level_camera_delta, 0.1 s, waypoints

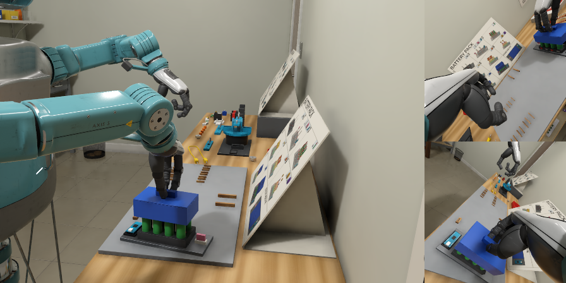R -86 315 716, -2 100 6, 33 -5 94, 10, tips 15 34 124, 25 59 126, 6 59 126. L -103 243 1054, -1 100 0, -92 -1 39, 12, tips 18 -28 107, 18 -66 108, 6 -44 74. Camera 442, 1 28 96, 100 -2 0

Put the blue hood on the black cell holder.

R500498500500500500505t500498500i500501500m500501500 L500500500500501500500t500500500i500501500m500500500
